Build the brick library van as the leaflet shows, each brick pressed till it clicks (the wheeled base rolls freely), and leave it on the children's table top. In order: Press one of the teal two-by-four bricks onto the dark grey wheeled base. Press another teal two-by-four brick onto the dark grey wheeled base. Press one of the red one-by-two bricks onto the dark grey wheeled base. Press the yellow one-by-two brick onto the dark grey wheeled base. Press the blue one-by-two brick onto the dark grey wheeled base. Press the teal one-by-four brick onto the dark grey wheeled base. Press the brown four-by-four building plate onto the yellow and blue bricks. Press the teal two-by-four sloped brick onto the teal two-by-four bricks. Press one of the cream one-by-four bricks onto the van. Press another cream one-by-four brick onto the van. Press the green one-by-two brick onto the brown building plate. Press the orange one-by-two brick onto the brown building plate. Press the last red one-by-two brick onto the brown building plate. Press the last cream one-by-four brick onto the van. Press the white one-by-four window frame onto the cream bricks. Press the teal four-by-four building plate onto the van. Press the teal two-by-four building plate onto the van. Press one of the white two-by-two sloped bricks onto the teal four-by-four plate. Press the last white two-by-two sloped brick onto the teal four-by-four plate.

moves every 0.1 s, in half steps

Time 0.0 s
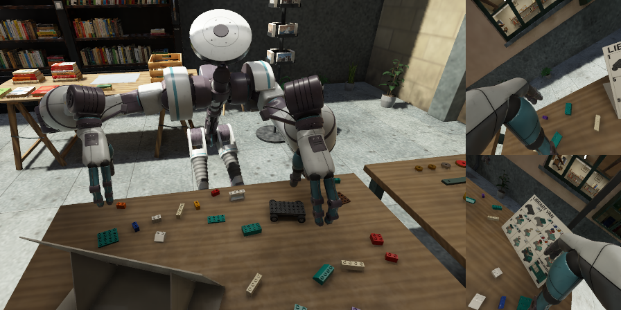C531 R409622411500600500527500404119t521487652i530630654m506630655e321609506 L547610381500600500472500596119t521514652i530370654m506370654e577641471

hold
R500498500 L500496500
R500490500e500492500 L500490500e498490500
R500480500e500482502 L500480500e494482501
R500470502e500470502 L500468502e492472503
R500464502e498460504 L500462502e490466503
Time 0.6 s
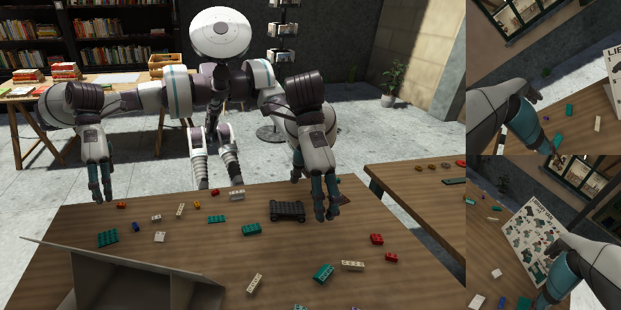C531 R409618411500600500527500404119t521487652i530630654m506630655e321606506 L547606381500600500472500596119t521514652i530370654m506370654e576637471

R500454500e498450504 L500454502e490460503
R500448500e498442504 L500448500e490454501
R500446500498500500500e498440504 L500446500e490450501
R500450500e497442506 L500450500e492452503
R500452500e497444506 L500454500498500500500e493456505
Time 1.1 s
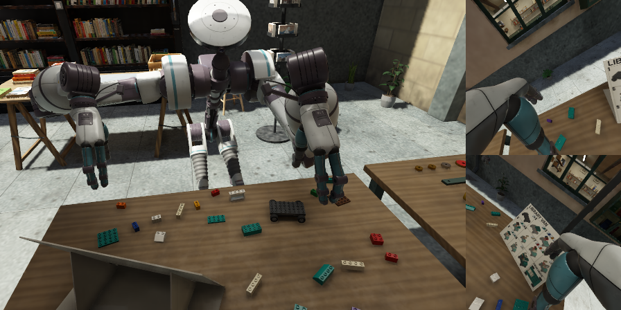C531 R409607412500600499527499404119t521487652i530630654m506630655e320592507 L547595381500600500472500596119t521514652i530370654m506370654e574626471

R500454500e498442504 L500452500e494454503
R500456500e498446504 L500454500e494456503
R500456500e497446506 L498454500e494454503
R500452500e497444506 L498454500e494452503
R500454500e497440506 L500452500e496452504
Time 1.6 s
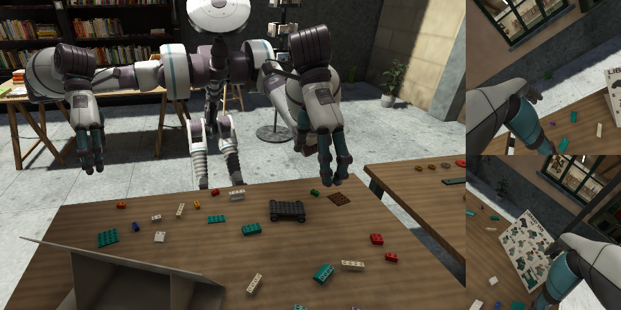C531 R409594412500600499527499404119t521487652i530630654m506630655e320577509 L547581381500600499473501596119t521514652i530370654m506370654e572614472

R500456500e497444506 L502456500e496454504
R500458500e497446508 L502458500e495456506
R500450500e497438508 L500452500e493452505
R500452500e497434510 L498452502e493450505
R500454500e497434510 L500454502e495452506
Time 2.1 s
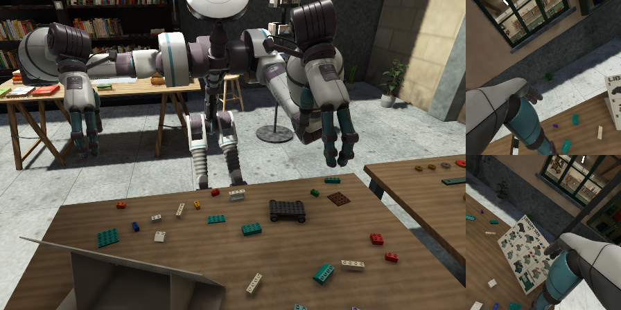C531 R409582412500600499527499404119t521487652i530630654m506630655e319561511 L547569381500600499472501596119t521514652i530370654m506370654e571602473

R502462500500500500500e497432510 L500456502e495454508
R502458498e499420512 L500452500498500498500e495450508
R500456500e499418516 L500452500e495450510
R500452502e498418518 L500452500e493448509
R500456502e498416518 L500454502e493450511
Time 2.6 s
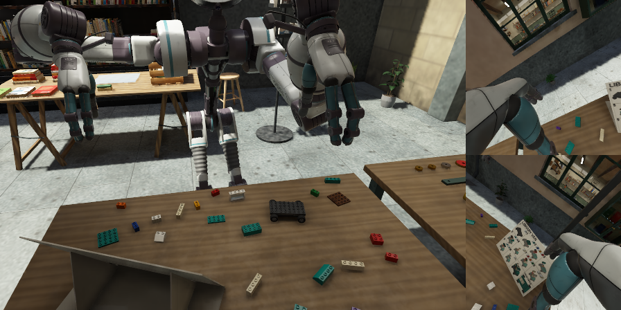C531 R409571412500600499527499404119t521487652i530630654m506630655e319541514 L547558381501600499472502596119t521514652i530370654m506370654e570589475

R498456500e500410518 L500454502e493448513
R498454500498500498500e500406520 L500456502e493448515
R500452500e502398522 L500452500e492444517
R500454502e504396520 L500454500e490444519
R500454502e508396517 L500452500e490442521
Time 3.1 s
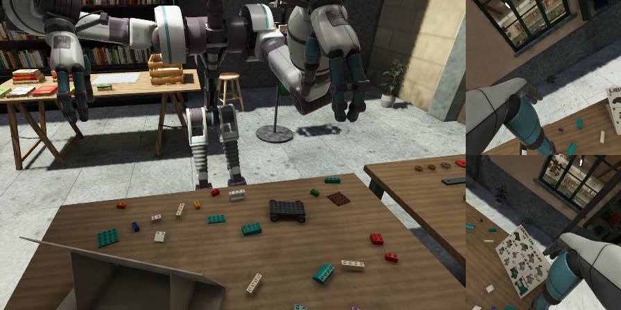C531 R409559412501600498527498404119t521487652i530630654m506630655e319516519 L547546381501600498472502596119t521514652i530370654m506370654e567575479

R500456500e509400515 L500458502e488444523
R500460500500500500500e513398515 L498460500e488444525
R500466498e515402513 L500468498e485448529
R500472498500500500500e517406512 L500478498e485450533
R500484498e518426506 L502492498502500502500e485464529
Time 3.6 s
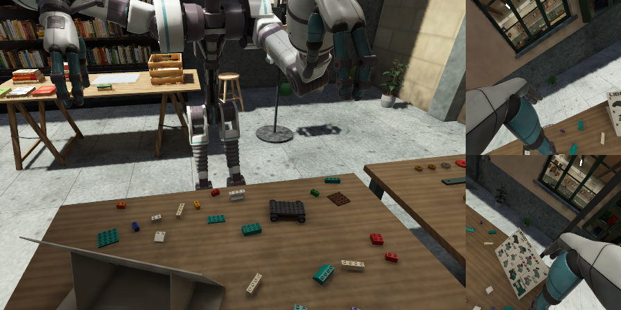C531 R409550412500600499527499404119t521486652i530630654m506630655e323490522 L547537381501600499473501596119t521514652i530370654m506370654e564561485

R502496498502500500500e512454501 L502502496e486480519
R500510498e507488495 L502518496
L501510494
hold
hold
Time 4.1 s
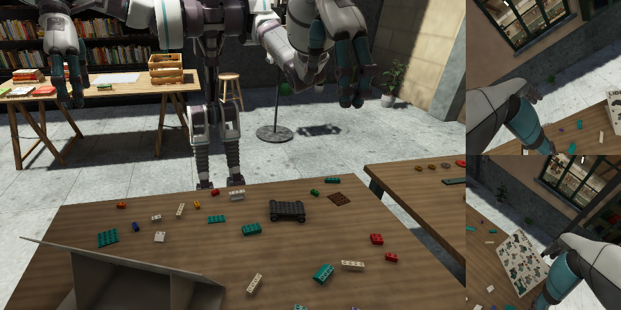C531 R410551411500600500527500404119t521486652i530630654m506630655e325484522 L547540380500600500473500596119t521514652i530370654m506370654e562560488

L497488506500500500500
hold
B500502500
B500508500
L502498498 B500517500
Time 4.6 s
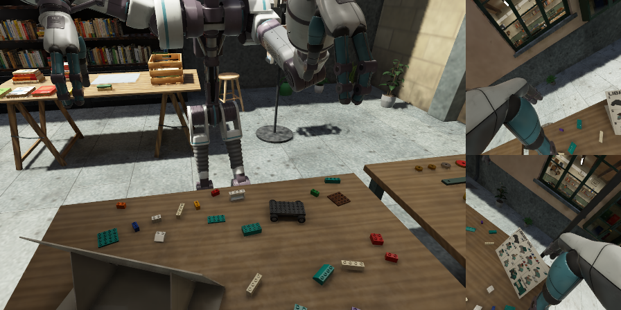C531 R410550412500600500527500404119t521486652i530630654m506630655e326484522 L547538381500600500473500596119t521514652i530370654m506370654e563559488

R506496501 B501525500
B501530500
B501533500
B501534500
B501532500
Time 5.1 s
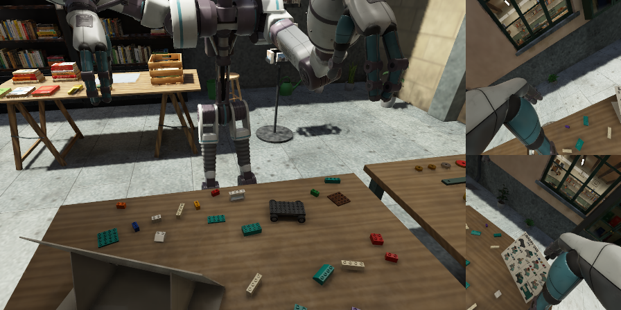C531 R425550416500600500528500404119t521486652i530630654m506630655e340484526 L563538385500600500472500596119t521514652i530370654m506370654e577559492

B500528500
B500521500
B500513500
hold
hold
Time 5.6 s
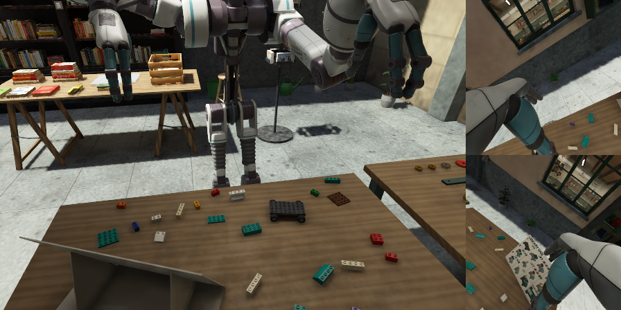C531 R435550418500600500527500404119t521486652i530630654m506630655e349484528 L573538387499600500473500596119t521514652i530370654m506370654e587559494

hold
hold
hold
hold
hold
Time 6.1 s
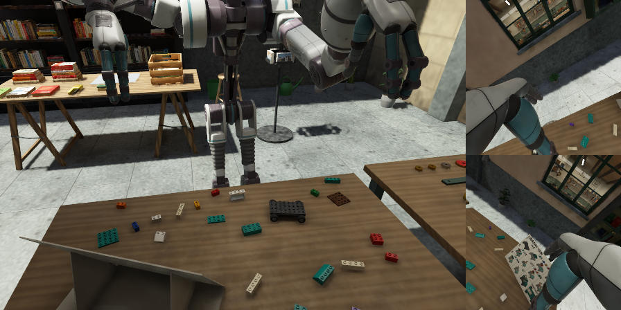C531 R433550418500600500527500404119t521486652i530630654m506630655e349484528 L571538387500600500473500596119t521514652i530370654m506370654e586559494

hold
hold
hold
R498502500 L500500500
R498512504500498500500
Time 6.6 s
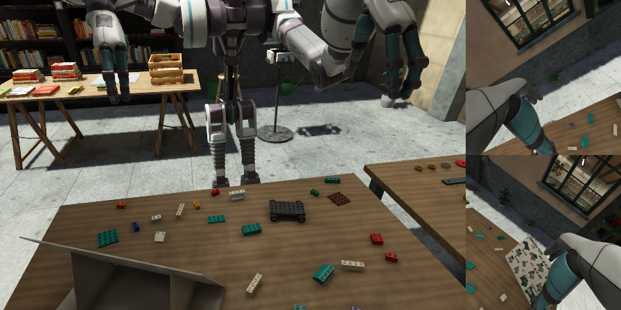C531 R433550418500600500527500404119t521486652i530630654m506630655e349484528 L571538387500600500473500596119t521514652i530370654m506370654e586559494

R493528509502496502500
R487548515502494502500
R482568520502490504500
R481588526504486504500
R487600535506484505500
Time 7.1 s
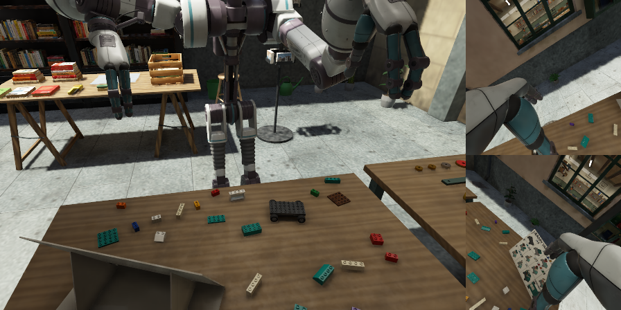C531 R430564422497600501534502406119t521486652i530630654m506630655e345494530 L571538387500600500473500596119t521514652i530370654m506370654e586559494

R494610542504482502500
R505618551504478502500
R515626558504474502500
R526626563504472502500e485592511
R538624568502472500500e489600511
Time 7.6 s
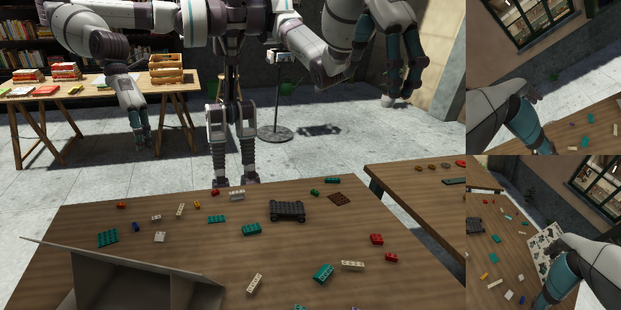C531 R432594435494600504552506415119t521486652i530630654m506630655e339517533 L571538387500600500473500596119t521514652i530370654m506370654e586559494

R549616573502470498500e493604511
R557606574500470496500e499604512 L500500500
R566596572500470496500e503600508
R570580567498472496500e508590505
R568564563499474494500e510578505
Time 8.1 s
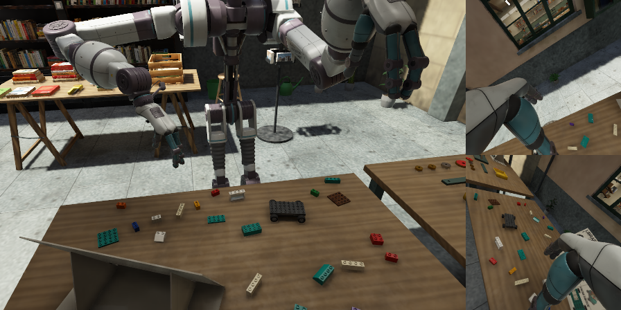C531 R447619452496600502572505431119t521486652i530630654m506630655e339542535 L571538387500600500473500596119t521514652i530370654m506370654e586559494

R563556560499476494500e510566505
R554542547497480494500
R543530536496484496500
R528520525498490496500
R515510513
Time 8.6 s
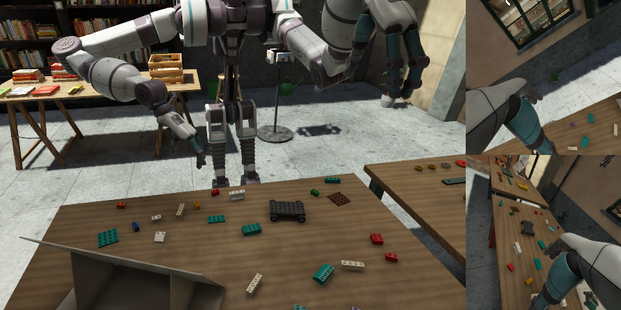C531 R459630464499600500582500443119t521486652i530630654m506630655e341555536 L571538387500600500473500596119t521514652i530370654m506370654e586559494

hold
hold
R500500500
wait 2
Ri499500500m500495500
Ri496500500m500471496
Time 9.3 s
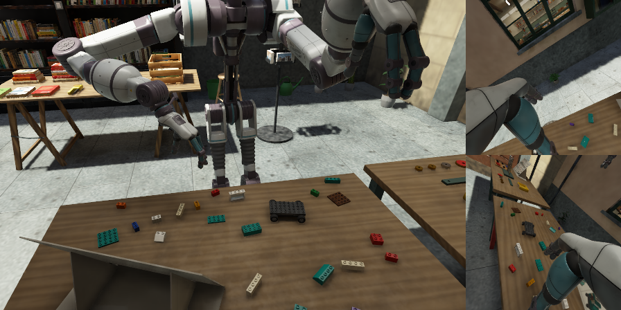C531 R460630464500600500583500444119t521486652i529630654m506627654e342556536 L571538387500600500473500596119t521514652i530370654m506370654e586559494

Ri494500499m501438475
Ri493500499m502437452
Rm502460449
Rm502485469
hold
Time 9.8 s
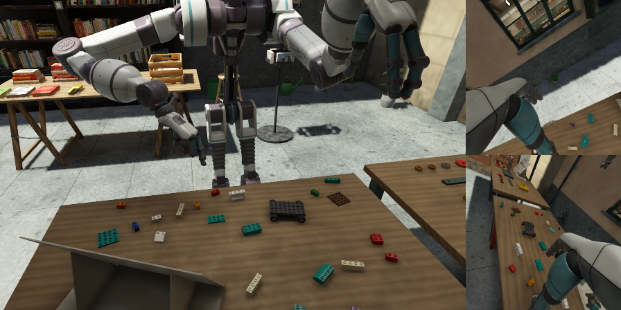C531 R460630464500600500583500444086t521486652i522630653m508556599e342556536 L571538387500600500473500596119t521514652i530370654m506370654e586559494

Rm500498493
hold
R504502496m500500496
R514506481502506498500
R530512461504514498500t500502501i500491502
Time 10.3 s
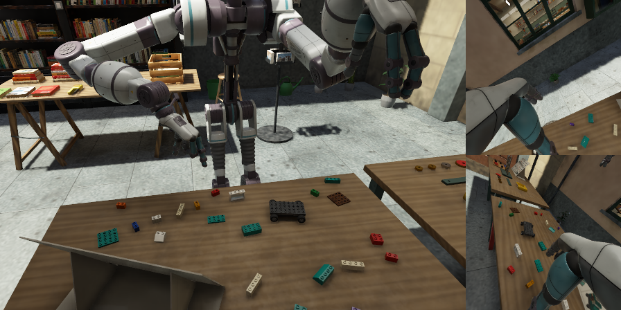C531 R462631462501600501581500442085t521486652i522629653m508555593e343559536 L571538387500600500473500596119t521514652i530370654m506370654e586559494

R547520430506522497500t500506501i500487502
R561524407507528495500t500509501i500486501
R571528390507534493500t500511501i500488500
R577528385507536493500t500511501i500495500
R577530383507538491500i500495500
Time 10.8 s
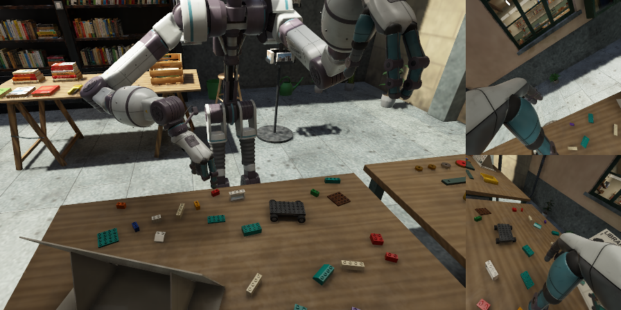C531 R478637438508599507563501423062t522501654i522611654m508555593e364592525 L571538387500600500473500596119t521514652i530370654m506370654e586559494

R575532385505538490500t500504498
R573536386505540490500t500506499i500497500
R575536385503540490500t500502500i500495500m500500499
R577530381501540490500t500512501i501486500m500500497
R579528381501540490500t500503500i500501500m500499500
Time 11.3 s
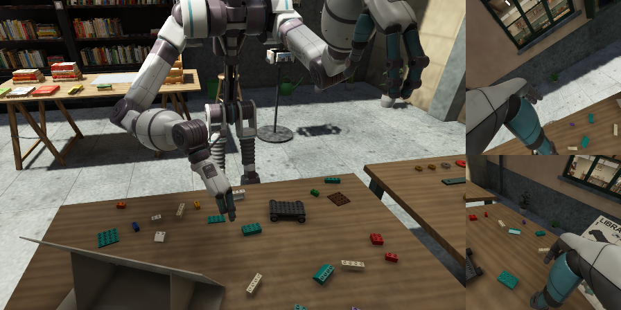C531 R498645409520598509534501406047t522510654i522600654m508555591e394610511 L571538387500600500473500596119t521514652i530370654m506370654e586559494

R577530385501540490500m500500501
R577534387499538488500i499508500
R579534385497538488500
R581530383497540490500e633502452
R581526383497540490500e635490450
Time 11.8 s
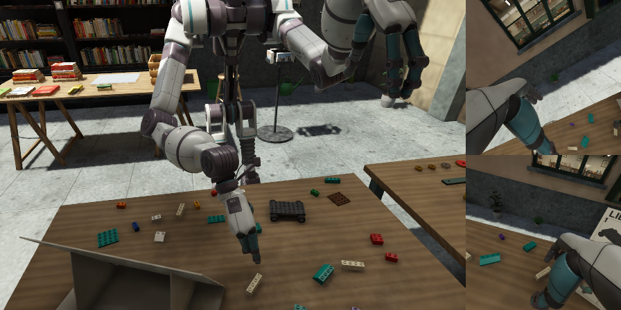C531 R516652383531595504506502400052t522509653i521608655m508555593e428615498 L571538387500600500473500596119t521514652i530370654m506370654e586559494

R579526385495540489500e637478453
R577528389495540489500e639468455
R575526390493540489500e637454455
R563526403493536491500
R554528421493530493500
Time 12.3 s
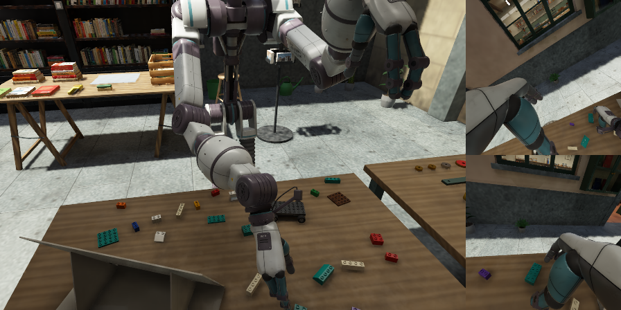C531 R537659353540591491472502404052t522509653i521608655m508555593e462604485 L571538387500600500472500596119t521514652i530370654m506370654e586559494

R545526432492524495500
R528532458494516497500
R509538485
R496534502
hold
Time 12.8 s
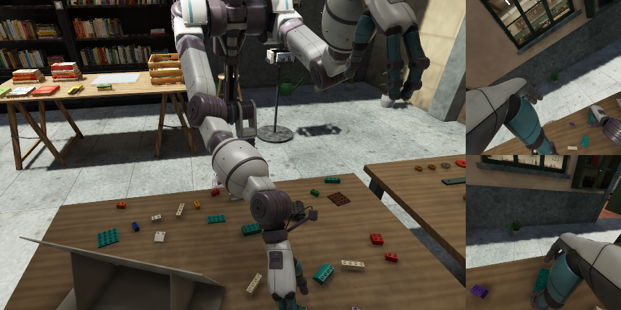C531 R542667346541590485464501407052t522509653i521608655m508555593e478593480 L572539387500600500473500596119t521514652i530370654m506370654e586560494

hold
hold
hold
R500502500
hold
hold
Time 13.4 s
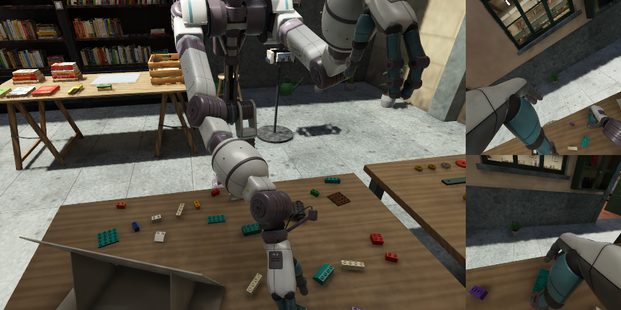C531 R542666345540590484464500407052t522509653i521608655m508555593e478594480 L571538387500600500473500596119t521514652i530370654m506370654e586559494

hold
hold
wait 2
Re489490491
Re481486486
Re479484484
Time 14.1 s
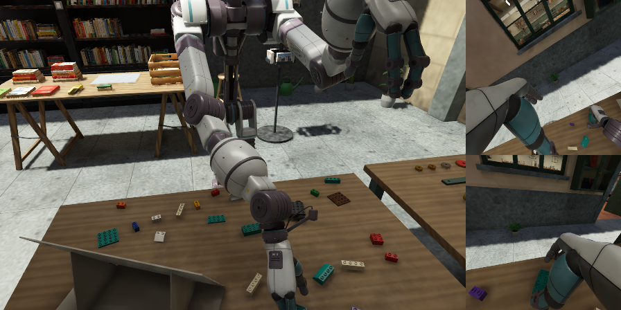C531 R542666345540590484463500407052t522509653i521608655m508555593e476592478 L571538387500600500473500596119t521514652i530370654m506370654e586559494

Re483488486
Re483488486
Re485484487
Re487482487
R500508498
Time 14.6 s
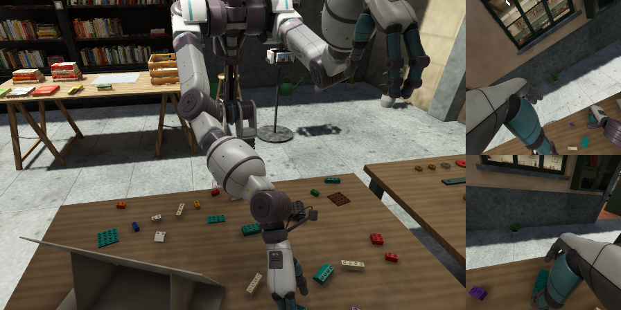C531 R542666345540590484463500407052t522509653i521608655m508555593e472589475 L571538387500600500473500596119t521514652i530370654m506370654e586559494

R498520496e517484492
R502528496e531482495
R499532494500502500500e549476497
R504534496e570468501
R504530500e580462503
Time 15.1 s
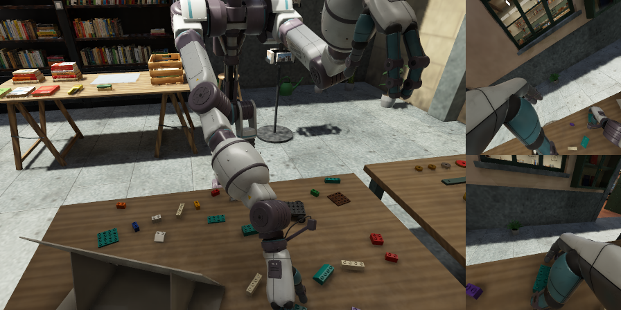C531 R542674344541590484463501407052t522509653i521608655m508555593e482583474 L571538387500600500473500596119t521514652i530370654m506370654e586559494

R500520504e564470504
R498508502e532482503
hold
R498502500t499502500
Rt499505500i500496500
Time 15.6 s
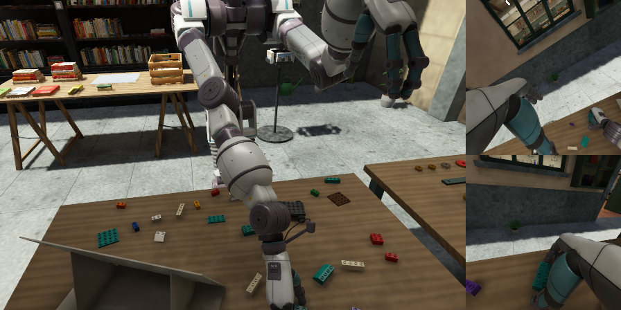C531 R542676345541590484463500407052t521509653i521608655m508555593e490579475 L571538387500600500473500596119t521514652i530370654m506370654e586559494

Rt499509500i500492500
Rt500511500i500490500
Rt500511500i500489500
Rt500499500i500499500
Rt501512499i502487499m500500497
Rt502525496i504475496m500499496
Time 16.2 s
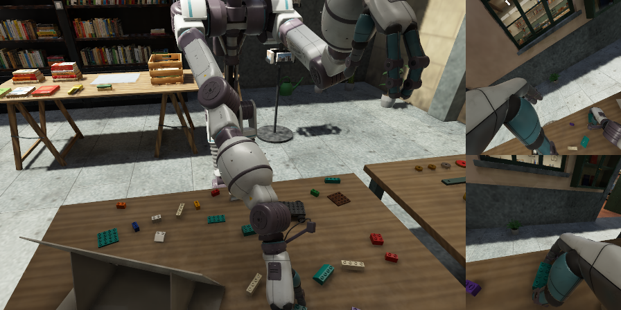C531 R542676345540590484463500407039t522517653i521599655m508555593e490579475 L571538387500600500473500596119t521514652i530370654m506370654e586559494

R502498498t502534493i505468493e490506499
R502486498i504469493m500500496e444528495
R502472500t502536492i504466492m500500496
R499468512500498500500m500500496
R503476536500496498500m500500496
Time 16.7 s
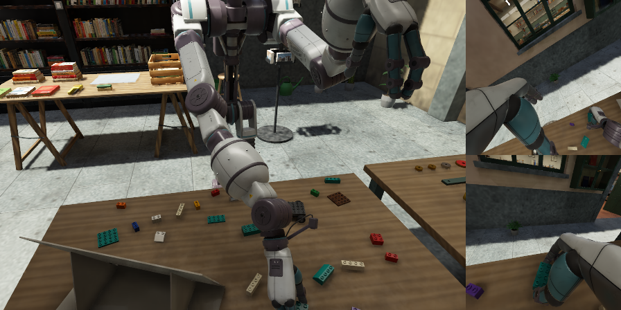C531 R542672345540590484463500407036t521519653i522596655m508554586e476585474 L572538387500600500473500596119t521514652i530370654m506370654e586559494

R501486554500494498500
R502490562500492498500m500500496
R504486569500492498500
R505486595502490500500t504535492m500501497e399540525
R503488619502488500500e391542532
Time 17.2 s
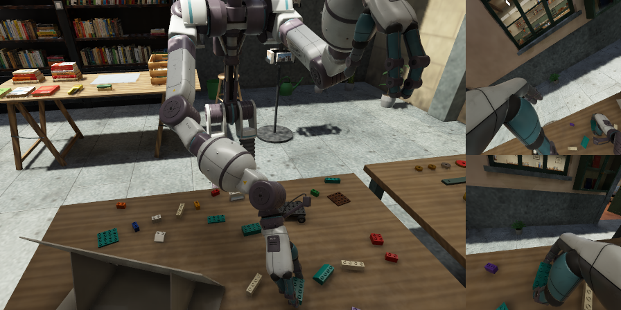C531 R543668359541590485467499406036t521519653i522596655m509554581e451597479 L571538387500600500473500596119t521514652i530370654m506370654e586559494

R500488633502486498500e392538538
R497486634502486498500m500501499e402532541
R501484637502484498500e412526540
R503488641502484500500e420524539
R507484643502484500500e430522538
